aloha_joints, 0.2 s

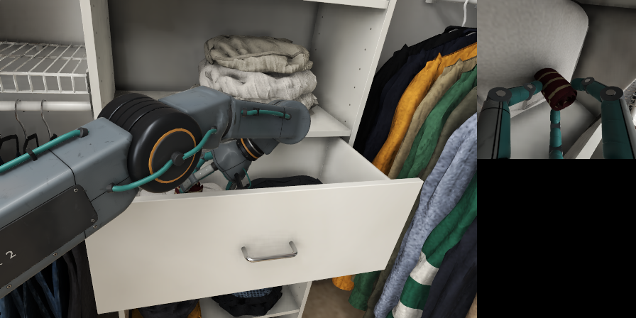R joints -34 67 38 -11 128 -170, 467 442 136, -65 23 -72, -66 30 69, 55, tips 0 -34 145, 33 16 146, -33 16 145. Torso joints 461. Camera 372 -156 545, 27 84 -48, 96 -25 10
[-0.591, 1.176, 0.664, -0.190, 2.226, -2.965, 0.39, 0.000, -0.034, 0.145, 0.033, 0.016, 0.146, -0.033, 0.016, 0.145, 0.461]

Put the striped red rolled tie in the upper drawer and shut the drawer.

[-0.591, 1.177, 0.664, -0.190, 2.227, -2.966, 0.48, 0.000, -0.044, 0.146, 0.040, 0.021, 0.146, -0.040, 0.021, 0.146, 0.460]
